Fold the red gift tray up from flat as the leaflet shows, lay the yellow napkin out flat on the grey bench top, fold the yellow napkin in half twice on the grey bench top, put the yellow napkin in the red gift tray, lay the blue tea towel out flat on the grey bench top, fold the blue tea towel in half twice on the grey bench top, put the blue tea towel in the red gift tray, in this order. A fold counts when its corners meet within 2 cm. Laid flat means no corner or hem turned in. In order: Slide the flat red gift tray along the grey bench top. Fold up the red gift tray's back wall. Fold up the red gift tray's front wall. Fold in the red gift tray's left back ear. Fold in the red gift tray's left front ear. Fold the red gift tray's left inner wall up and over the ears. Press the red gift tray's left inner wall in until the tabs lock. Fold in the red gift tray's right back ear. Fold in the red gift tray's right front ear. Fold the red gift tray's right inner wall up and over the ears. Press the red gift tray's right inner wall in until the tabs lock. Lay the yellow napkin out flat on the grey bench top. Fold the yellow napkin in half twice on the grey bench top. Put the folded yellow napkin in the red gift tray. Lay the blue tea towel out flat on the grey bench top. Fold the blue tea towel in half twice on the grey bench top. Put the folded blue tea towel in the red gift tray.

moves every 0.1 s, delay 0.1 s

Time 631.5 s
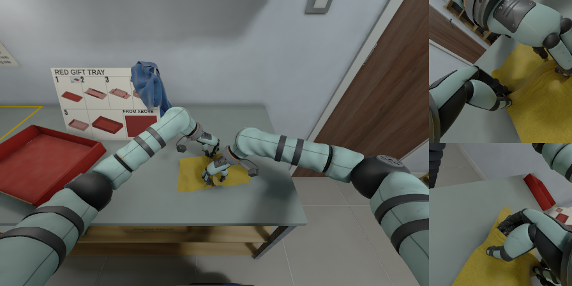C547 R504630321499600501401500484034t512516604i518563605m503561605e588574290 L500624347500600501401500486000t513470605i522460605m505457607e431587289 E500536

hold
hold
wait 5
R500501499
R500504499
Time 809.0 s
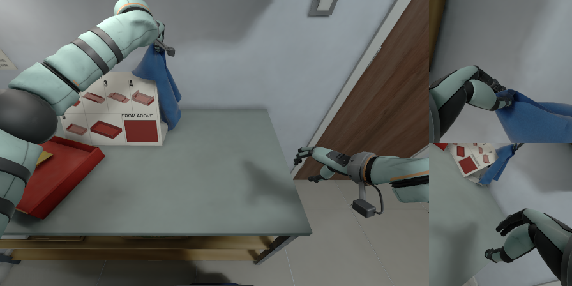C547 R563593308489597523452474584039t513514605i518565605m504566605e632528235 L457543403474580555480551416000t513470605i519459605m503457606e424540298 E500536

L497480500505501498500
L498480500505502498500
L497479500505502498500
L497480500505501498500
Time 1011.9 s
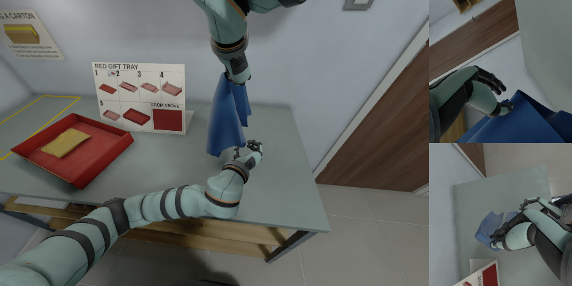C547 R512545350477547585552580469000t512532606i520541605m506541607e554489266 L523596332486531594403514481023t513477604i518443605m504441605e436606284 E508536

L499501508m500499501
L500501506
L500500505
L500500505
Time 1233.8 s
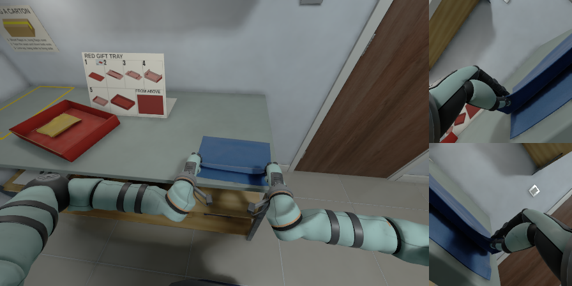C547 R545624326510577564510436576000t513531606i518540605m503539606e609591257 L487623337509576564489565424000t513470605i518458605m504458606e407587287 E508536

R499505494503500500500 L499506493503500500500
R499505493503500500500 L499506493503500500500e502504498
R499505493503500499500 L499505494503500500500
R499504495 L500503495
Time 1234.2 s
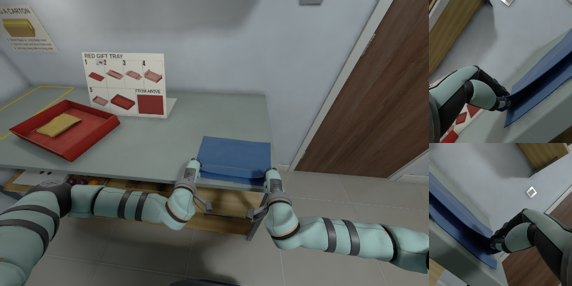C547 R545627324511573567509432573000t513531606i518540605m503539606e609593256 L487626335509573567489568427000t513470605i518458605m504458606e407589286 E508536

R499503497502500500500 L500502496501500499500
hold
R500499498 L499499499501500500500
hold
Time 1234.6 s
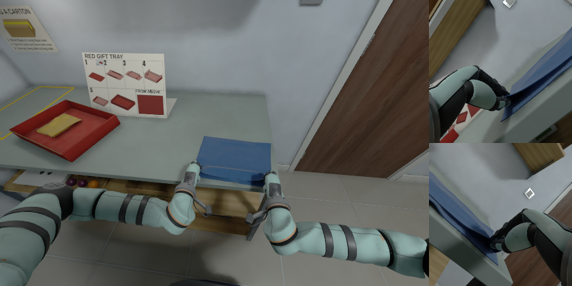C547 R545628323511572569509431571000t513531606i518540605m503539606e608594255 L487627334510572568489569428000t513470605i518458605m504458606e407590285 E508536

L500499499
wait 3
Rt501517494i499491496m501495497 L500498499t501484494
R500497499t500509497i500499499m500502499 L500497499t501492497i500502499m500499499
Rt500497499i500512502m500513501 L499497499t500503498i500489501m500489499
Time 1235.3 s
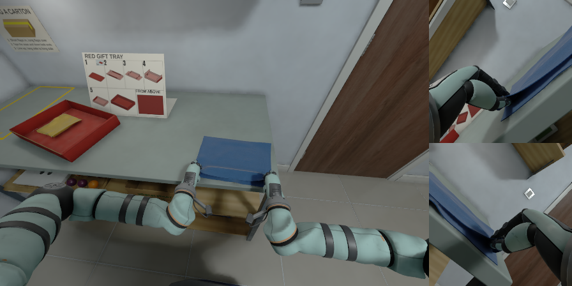C547 R545628323511572569509431571000t514531605i520540605m503540606e609594255 L487627334510572569489569429000t513470605i518458605m504457606e407590285 E508536

R500497499t499490499i499517501m500515500 L499497499t500509499i500488500m500489499
R500497499t500488500i498517500m500514500 L500497498t500511500i500483500m500485500
R500497499t500491500i499511499m500510499 L500496498t500508500i500490499m500491500
R500497499i499504500m500505500 Li500495500m500495500
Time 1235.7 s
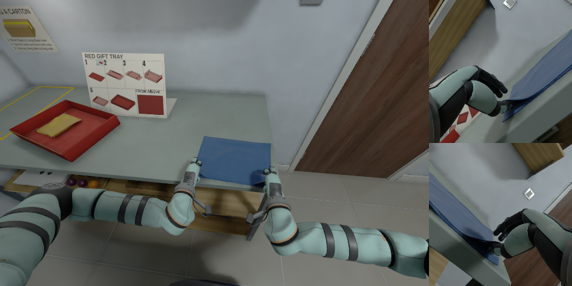C547 R545627322511572569509431571023t513522605i518557605m503556605e609594255 L486626333510572569489569429023t513478604i518443605m504443605e407590285 E508536

R500497499m500502500 L500497498t500501500
R500497499
L500498499
hold
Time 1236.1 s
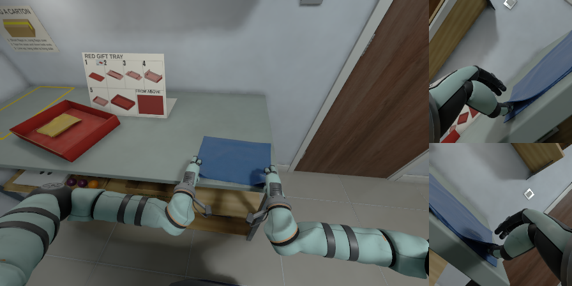C547 R545627322511572569509431571025t513520605i517558606m503558606e609594255 L486626333510572569489569429025t513480604i518442605m504442605e406590285 E508536

hold
R500498497 L500498497
R500497494e501498501 L499497494
R499497493 L499497493
R499497493 L499497494
R499497492 L500497492
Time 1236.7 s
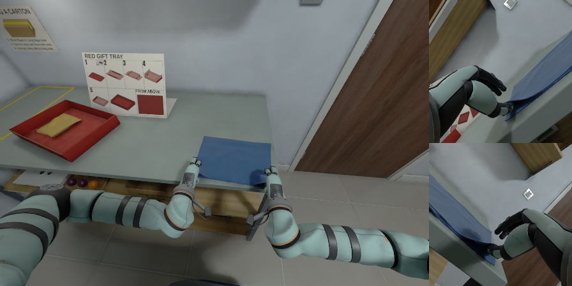C547 R544626320511572569509431571025t513520605i517558606m503558606e609594254 L486625331510572569489569429025t513480604i518442605m504442605e406591284 E508536

R499498491 L500497491
R498498491 L500497490
R498498491 L499497490e500501499
R498497490 L499498490
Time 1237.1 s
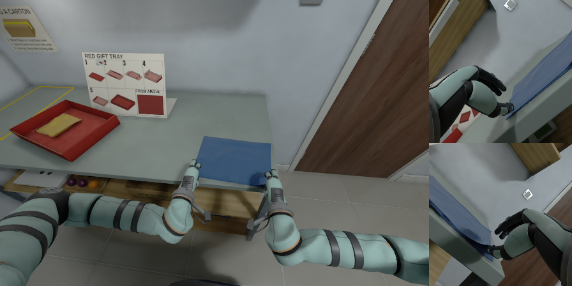C547 R544626317511572569509431571025t513520605i517558606m503558606e609596253 L486624327510572569489569429025t513480604i518442605m504442605e405592283 E508536

R498496489 L499498489
R499496486 L498495487
R499495483e501502494 L498494484
R498494483 L498494483
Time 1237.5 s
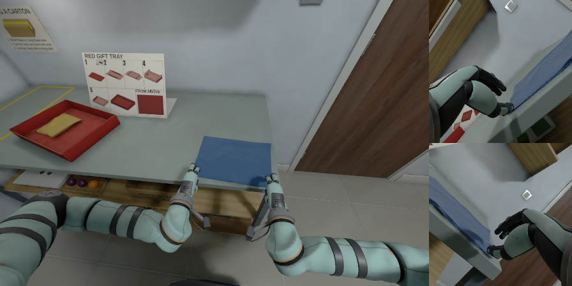C547 R543624312511572569509431571025t513520605i517558606m503558606e610597250 L485623322510572569489569429025t513480604i518442605m504442605e404593280 E508536

R498494484 L498495484
R499496490 L499496490
hold
hold
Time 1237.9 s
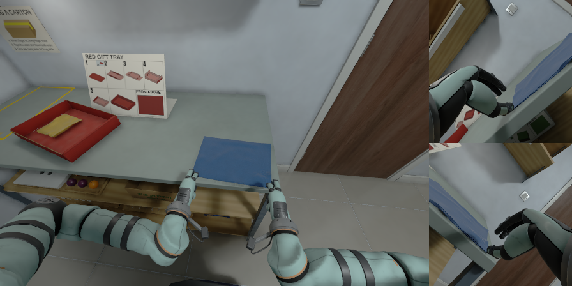C547 R543623307511572569509431571025t513520605i517558606m503558606e610599248 L485622317510572569489569429025t513480604i518442605m504442605e403595279 E508536

hold
B500500501
B503499511
B507498528
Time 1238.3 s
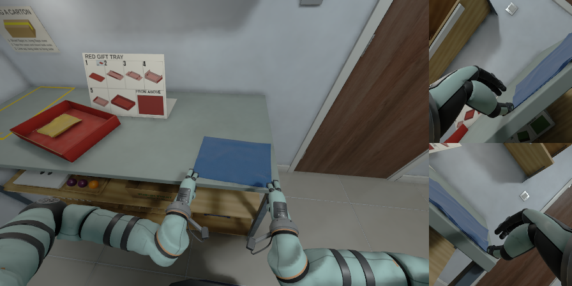C547 R543623307511572569509431571025t513520605i517558606m503558606e610599249 L485622317510572569489569429025t513480604i518442605m504442605e403595278 E508536

B511497543
B514496552
B514496553
B512497545
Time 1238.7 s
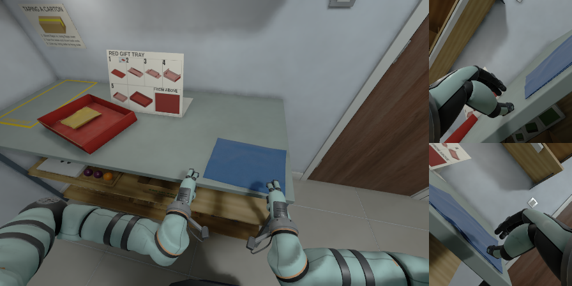C547 R543623307511572569509431571025t513520605i517558606m503558606e610599248 L485622318510572569489569429025t513480604i518442605m504442605e403595279 E508536

B508498530
hold
hold
hold
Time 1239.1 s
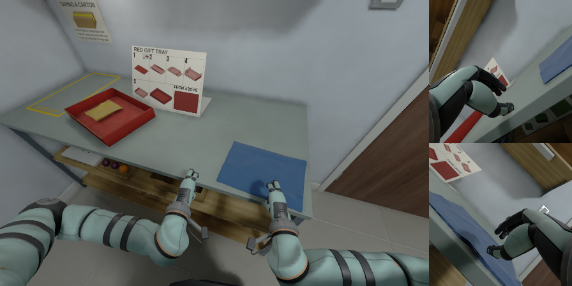C547 R543623306511572569509431571025t513520605i517558606m503558606e610599247 L485622317510572569489569429025t513480604i518442605m504442605e403595278 E508536

hold
hold
hold
hold
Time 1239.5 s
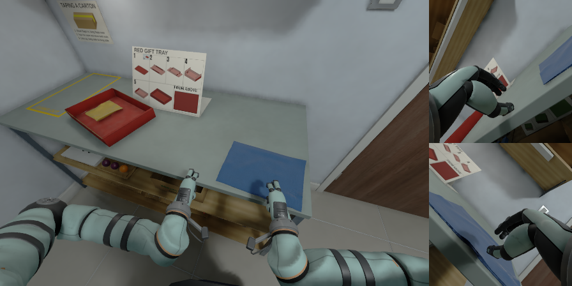C547 R543623307511572569509431571025t513520605i517558606m503558606e610599248 L485622317510572569489569429025t513480604i518442605m504442605e403595279 E508536

hold
R501497500499501500500t500497500i500503500m500503500 L503497501499503501500t500504500i500496500m500496500
R503495502497501501500t500492500i500509500m500509500 L506495503498506503500t500509500i500490500m500491500
R506494504495502502500t500486500i500514500m500514500 L510494505496509504500t500515500i500485500m500486500
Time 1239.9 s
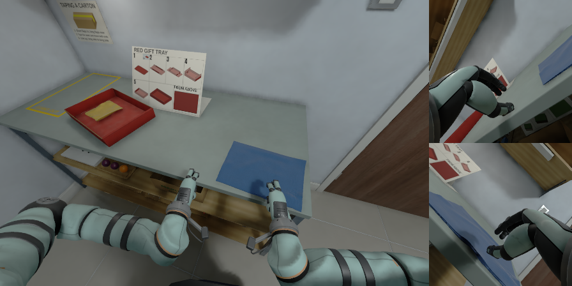C547 R543623307511573567510432572028t513519605i517559606m503559606e610599248 L486622318511573568486568428028t513481604i518440606m504440605e403593281 E508536

R507493505493502502500t500483500i500517500m500517500 L513493506495511505500t500518500i500483500m500483500
R507493505493502502500t500481500i500518500m500518500 L514492506495513506500t500517500i500484500m500483500
R508493505493503502500t500481498i500515499m500518499 L514493506495513506500t500512500e502470519
R508493505493503502500t500487498i500511498m500513499 L514493507495513505500
